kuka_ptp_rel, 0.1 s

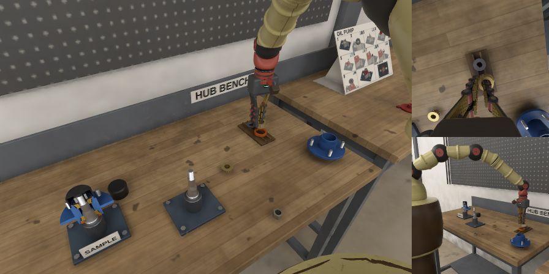R joints 20 61 18 52 0 49 -20, 757 -257 72, 0 0 -100, 0 -100 0, 10. Torso joints 409. Base. Camera 86 150 595, 75 -23 -62, -31 -95 -2

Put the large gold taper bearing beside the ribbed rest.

PTP_REL {A1 -0.08, A2 -0.07, A3 0.05, A4 0.07, A5 0.00, A6 -0.05, A7 0.08}
GRIP(6.9)
